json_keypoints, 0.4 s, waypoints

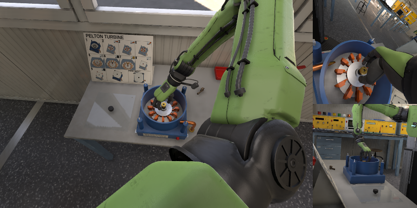R 372 -294 138, 4 -9 -100, 12 99 -8, 39, tips 15 20 124, 24 74 125, 6 74 125, -10 40 66. Base. Head -37 57. Camera 105 -43 707, 43 -33 -84, -61 -80 0
{"arm": {"points": [367.3, -283.7, 257.2, 368.4, -323.2, 140.1, 375.8, -264.7, 135.3], "thumb": [15.1, 19.7, 124.0], "index": [24.0, 73.6, 125.3], "middle": [6.5, 74.3, 125.1], "ring": [-9.9, 40.3, 65.9]}, "base": [0.0, 0.0, 0.000], "head": [-0.651, 1.000]}

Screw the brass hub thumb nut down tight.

{"arm": {"points": [366.4, -281.8, 255.9, 377.2, -322.1, 139.6, 367.4, -264.7, 133.6], "thumb": [15.2, 19.1, 124.1], "index": [23.9, 73.7, 125.2], "middle": [5.6, 74.1, 125.0], "ring": [-9.9, 40.8, 65.5]}, "base": [0.1, 0.0, 0.000]}
